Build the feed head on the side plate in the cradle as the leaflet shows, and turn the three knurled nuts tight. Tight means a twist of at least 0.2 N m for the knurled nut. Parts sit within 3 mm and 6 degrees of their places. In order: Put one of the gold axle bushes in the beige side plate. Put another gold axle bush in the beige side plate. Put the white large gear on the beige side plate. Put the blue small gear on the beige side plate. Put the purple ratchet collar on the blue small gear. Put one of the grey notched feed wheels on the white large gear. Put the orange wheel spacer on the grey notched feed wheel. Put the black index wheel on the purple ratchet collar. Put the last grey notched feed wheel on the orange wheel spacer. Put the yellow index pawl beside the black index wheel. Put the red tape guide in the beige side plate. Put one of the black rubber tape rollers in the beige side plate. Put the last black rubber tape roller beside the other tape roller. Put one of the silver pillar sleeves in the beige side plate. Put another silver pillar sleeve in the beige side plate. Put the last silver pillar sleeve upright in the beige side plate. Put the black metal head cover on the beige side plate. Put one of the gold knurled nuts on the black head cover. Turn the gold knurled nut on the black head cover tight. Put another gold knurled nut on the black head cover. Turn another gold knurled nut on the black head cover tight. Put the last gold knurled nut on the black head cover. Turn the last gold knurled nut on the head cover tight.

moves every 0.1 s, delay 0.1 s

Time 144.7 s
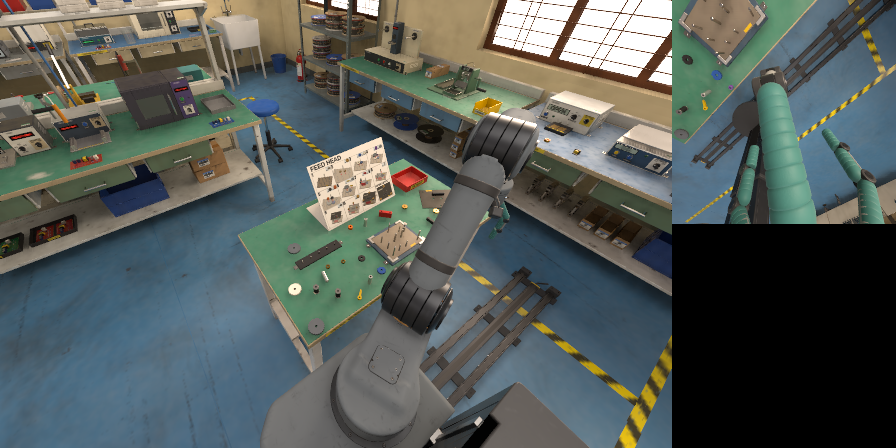C547 R596658390500600500581500558128e561562347

hold
B500495500
B500483500
B500468500
B500455500
B500447500
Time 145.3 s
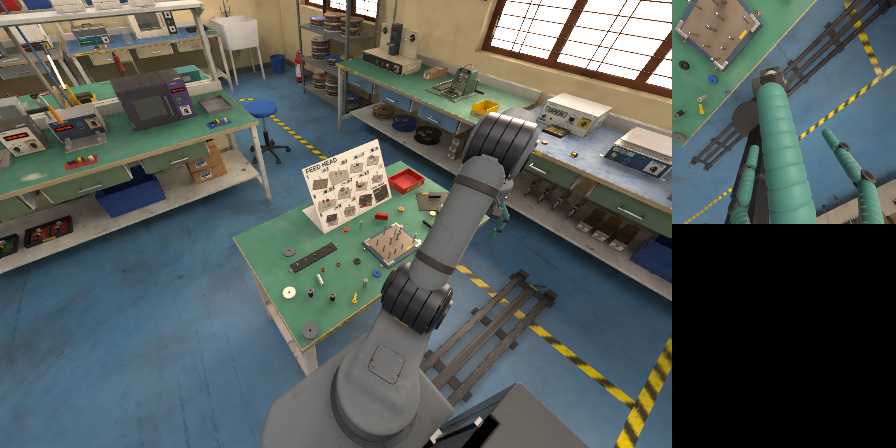C547 R596658390500600500581499558128e560562346

B500446499
B500451499
B500462500
B500476500
hold
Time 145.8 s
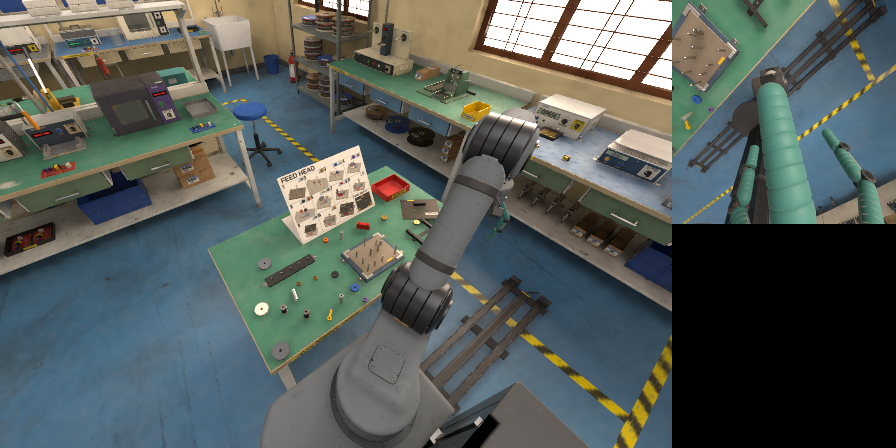C547 R595659389500600500581500559128e559562346

hold
hold
hold
hold
hold
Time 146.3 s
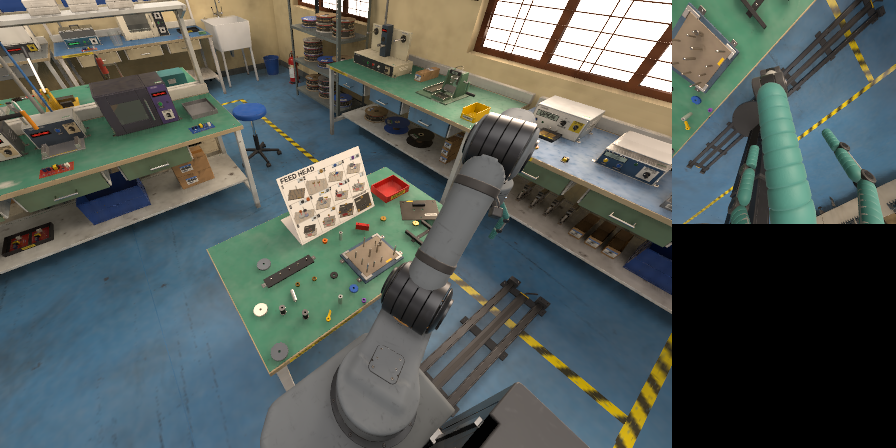C547 R596658390500600500581500558128e562562347

hold
hold
hold
hold
R500501500
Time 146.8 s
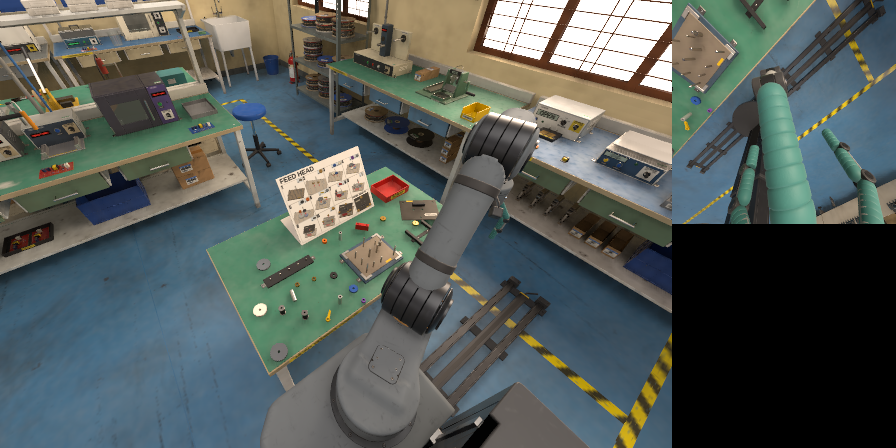C547 R596658390500600500581500558128e561562347

R500504500e500504500
R500510500e500511500
R500517500e500517500
R500522500e500520500
R500526500e501522501
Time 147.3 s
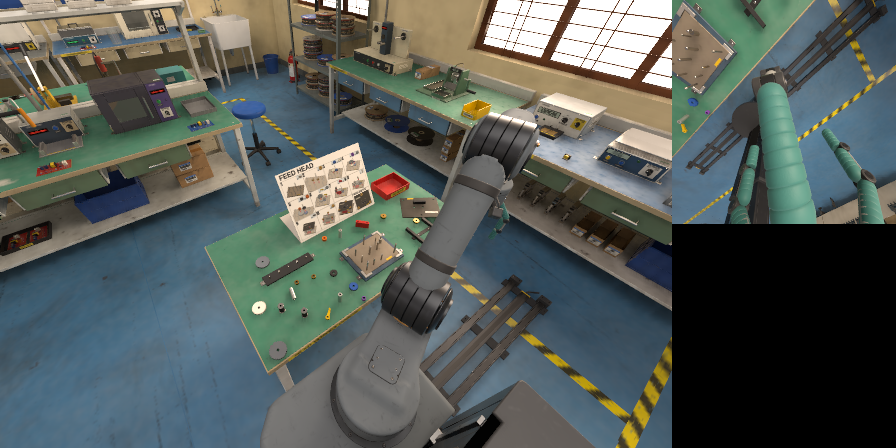C547 R596659390500600500581500558128e562561347

R500524500e501522501
R500522500e500521500
R500520500e500520500
R500520500e500520500
R500520500e500520500
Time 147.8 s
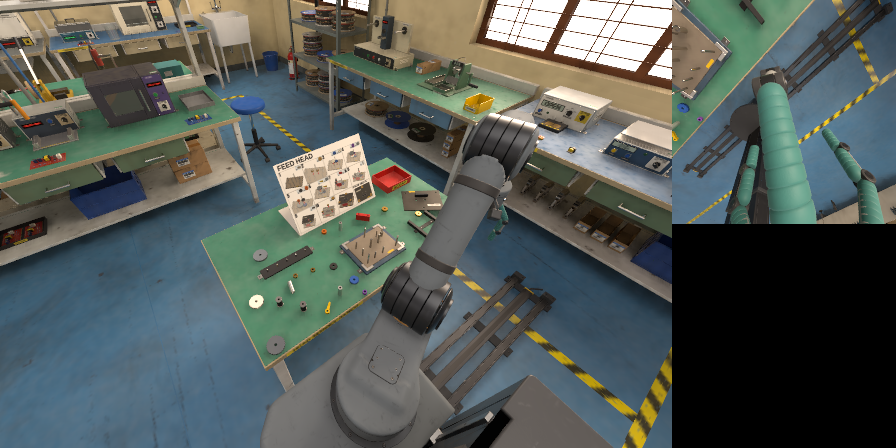C547 R596660390500600500581500558128e562561348

R500519500e499520500
R500520500e500521500
R500521500e500521500
R500521500e500521500
R500521500e500521500
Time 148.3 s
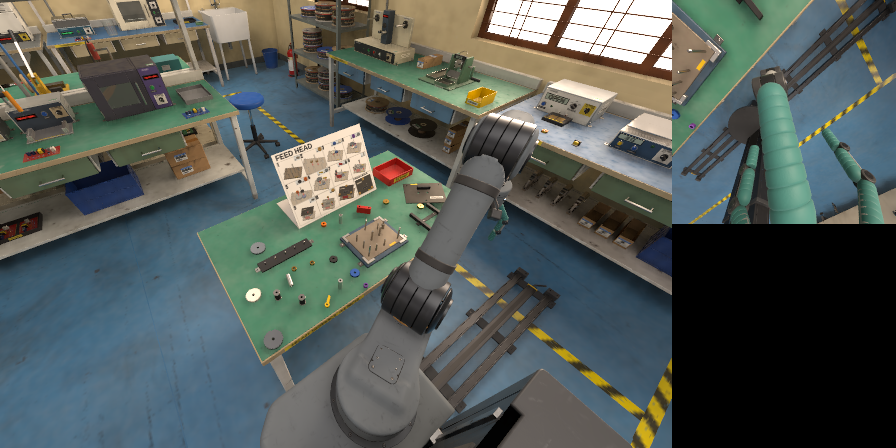C547 R596660390500600500581500558128e562561348

R500520500e500521500
R500518500e499520499
R500512500e499517498
R500505500e499509498
hold
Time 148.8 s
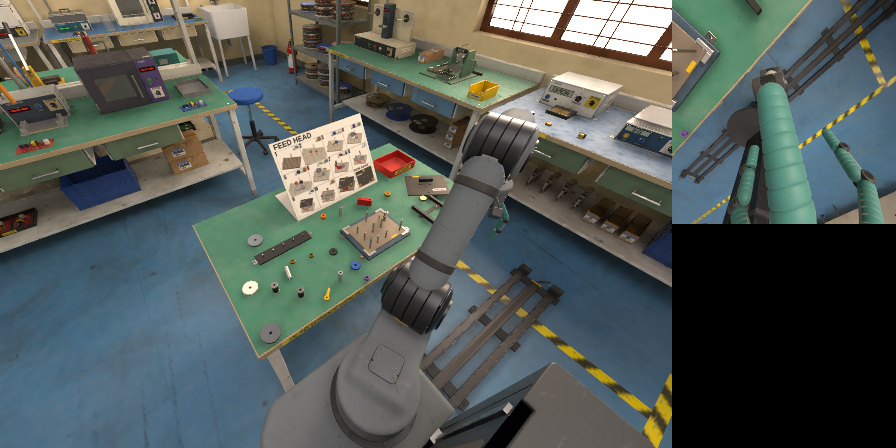C547 R596658390500600500581500558128e562561347

R500501500
hold
hold
R489502500500501500497
R477503500500501500489
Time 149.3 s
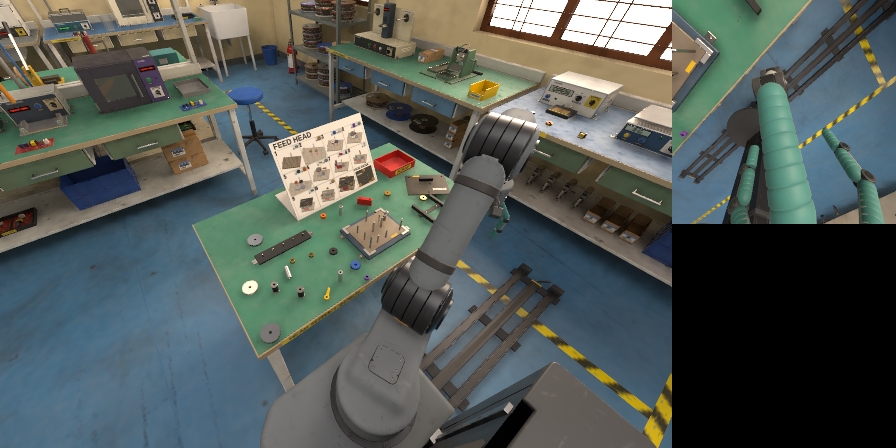C547 R595659390500600500581500558128e561562347

R464504500500502500500
R455505499500504500486
R449506498500504500500
R447506498500504500487
R445506499499504500500
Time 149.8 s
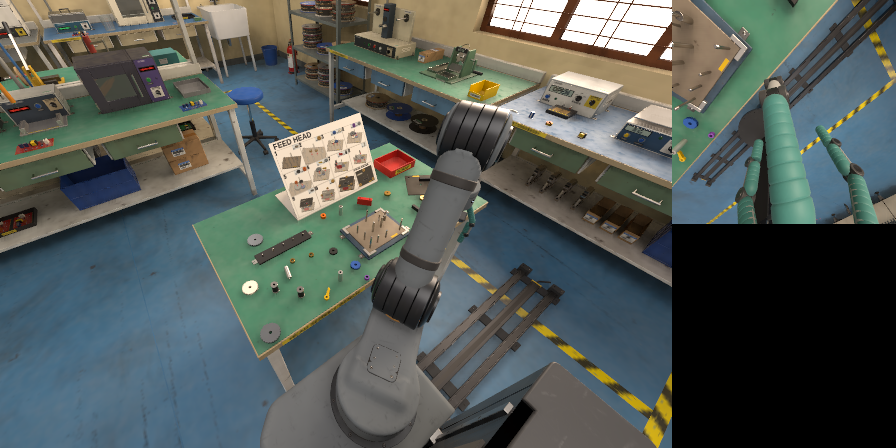C547 R573661389500600501584499554108e549557346

R446506499499504500487
R446506499500504501500
R444506498500504501488
R445506498500503501500
R445507498499503501487
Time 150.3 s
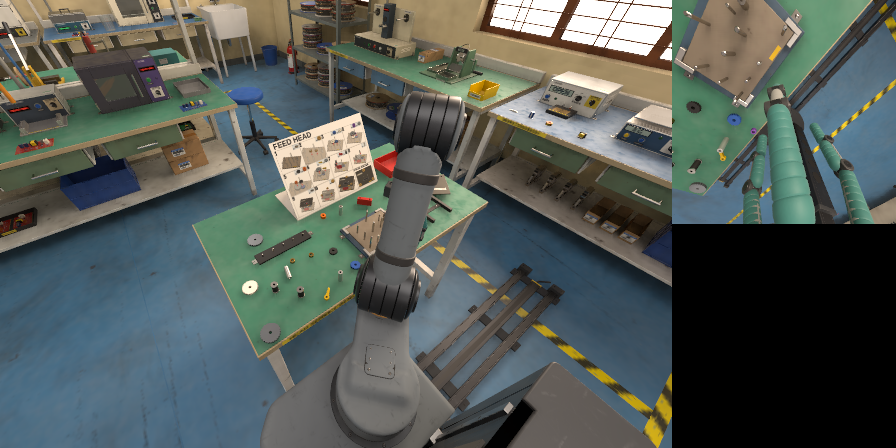C547 R543664388501600500588499547086e530553345

R445507499499504501500
R446507499500504500487
R446507498500504500500
R446506499500504501487
R446506499500504501500
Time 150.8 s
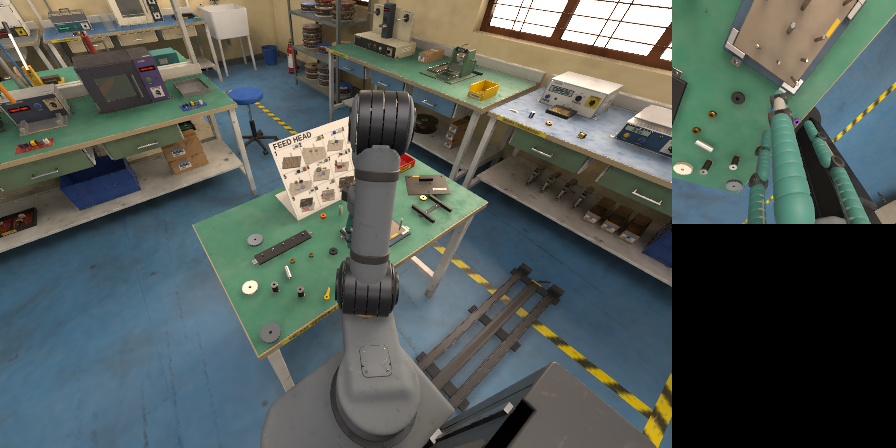C547 R514668388501600500592500540068e513552346

R446506499500504501487
R445506499500504500500
R446507500500504500488
R445508499500503501500
R446507499501503501488
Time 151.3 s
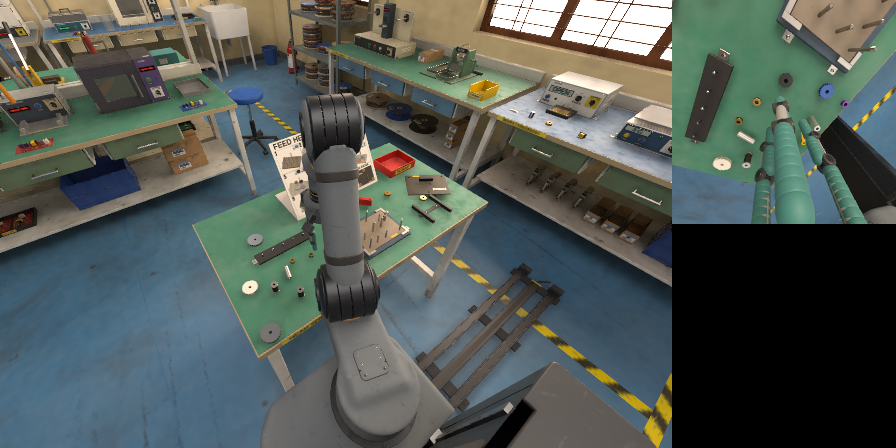C547 R484672387501600499595500533046e494554348

R449507499501504501500
R452508499500504501493
R465509499
R479508499
R491505500
